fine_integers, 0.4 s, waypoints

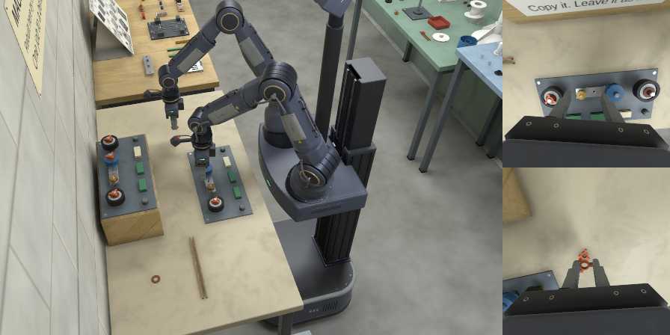R 464 -291 72, 1 0 -100, -14 -99 0, 24. L 411 22 108, 5 -1 -100, -17 -98 0, 56. Camera 551 1184 1304, -18 -68 -71, -97 26 0
46389,-29141,7154,31330,-2258,87,2435,41120,2242,10849,31232,-2735,860,5585

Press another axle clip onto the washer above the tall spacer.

41114,-18119,9256,30762,-6316,-57,0,45357,13647,9415,31227,-2737,606,4885
